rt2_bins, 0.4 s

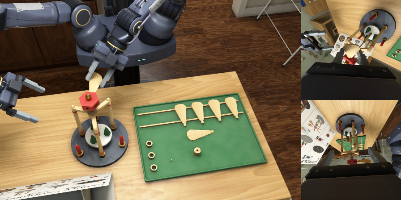R 537 -333 257, 9 70 -70, -99 12 -1, 110. L 481 -140 275, 43 -60 -67, 22 79 -57, 44. Base. Camera 1182 -77 1082, -59 10 -80, 16 99 1

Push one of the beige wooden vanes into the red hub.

0 128 128 128 128 128 128 1 130 128 128 128 128 128 177 128 128 128
